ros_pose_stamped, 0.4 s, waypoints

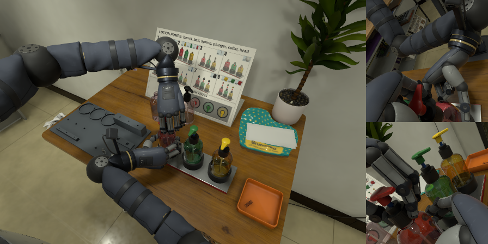R 506 16 82, 94 4 -35, 4 -100 0, 53, tips 15 13 124, 24 81 125, 6 81 126, -10 43 56, -22 41 51. L 512 14 141, 0 0 -100, 89 46 0, 20, tips 15 -28 125, 24 -65 126, 4 -61 125, -13 -57 121, -28 -60 109. Base. Camera 136 -197 604, 64 27 -72, 37 -93 -1
right_pose: {position: {x: 0.5058, y: 0.0164, z: 0.0823}, orientation: {x: -0.820, y: -0.017, z: -0.572, w: 0.011}}
right_gripper: {position: 0.0531}
right_thumb: {thumb_x: 0.0148, thumb_y: 0.0129, thumb_z: 0.1245}
right_index: {index_x: 0.0238, index_y: 0.0812, index_z: 0.1253}
right_middle: {middle_x: 0.0059, middle_y: 0.0809, middle_z: 0.1256}
right_ring: {ring_x: -0.0104, ring_y: 0.0434, ring_z: 0.0557}
right_little: {little_x: -0.0217, little_y: 0.0413, little_z: 0.0508}
left_pose: {position: {x: 0.5116, y: 0.0142, z: 0.1408}, orientation: {x: 0.522, y: 0.853, z: -0.001, w: 0.002}}
left_gripper: {position: 0.0197}
left_thumb: {thumb_x: 0.0152, thumb_y: -0.0280, thumb_z: 0.1245}
left_index: {index_x: 0.0238, index_y: -0.0646, index_z: 0.1257}
left_middle: {middle_x: 0.0040, middle_y: -0.0609, middle_z: 0.1249}
left_ring: {ring_x: -0.0126, ring_y: -0.0571, ring_z: 0.1214}
left_little: {little_x: -0.0277, little_y: -0.0596, little_z: 0.1092}
base: {forward: 0.0000, left: 0.0000, turn_left: 0.000}

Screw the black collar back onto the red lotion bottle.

right_pose: {position: {x: 0.5059, y: 0.0165, z: 0.0822}, orientation: {x: -0.820, y: -0.018, z: -0.571, w: 0.012}}
right_gripper: {position: 0.0383}
right_thumb: {thumb_x: 0.0177, thumb_y: 0.0480, thumb_z: 0.1156}
right_index: {index_x: 0.0225, index_y: 0.0637, index_z: 0.1224}
right_middle: {middle_x: 0.0050, middle_y: 0.0613, middle_z: 0.1205}
right_ring: {ring_x: -0.0106, ring_y: 0.0437, ring_z: 0.0554}
right_little: {little_x: -0.0213, little_y: 0.0413, little_z: 0.0508}
left_pose: {position: {x: 0.5110, y: 0.0158, z: 0.1383}, orientation: {x: 0.646, y: 0.764, z: -0.002, w: 0.000}}
left_gripper: {position: 0.0231}
left_thumb: {thumb_x: 0.0157, thumb_y: -0.0256, thumb_z: 0.1246}
left_index: {index_x: 0.0242, index_y: -0.0671, index_z: 0.1258}
left_middle: {middle_x: 0.0039, middle_y: -0.0630, middle_z: 0.1250}
left_ring: {ring_x: -0.0126, ring_y: -0.0591, ring_z: 0.1214}
left_little: {little_x: -0.0277, little_y: -0.0616, little_z: 0.1092}
base: {forward: -0.0001, left: 0.0000, turn_left: 0.000}
